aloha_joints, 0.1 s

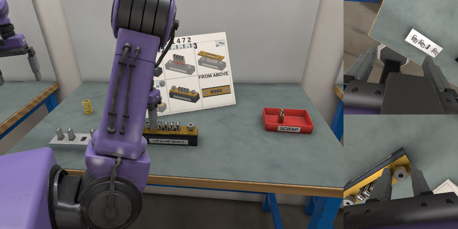R joints 163 20 -7 108 -3 -64 61, 463 -362 68, -1 1 -100, 70 71 0, 38. L joints 138 -14 33 41 29 -120 72, 556 -6 249, 0 0 -100, 0 -100 0, 94. Torso joints 633. Camera -242 -290 519, 84 -19 -52, -25 -97 -5
[2.412, -0.241, 0.569, 0.709, 0.498, -2.088, 1.263, 1.00, 2.848, 0.346, -0.129, 1.877, -0.050, -1.117, 1.058, 0.40, 0.633]

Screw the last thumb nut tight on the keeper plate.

[2.412, -0.241, 0.569, 0.710, 0.498, -2.088, 1.263, 1.00, 2.859, 0.434, -0.077, 1.876, -0.157, -1.159, 0.803, 0.40, 0.633]
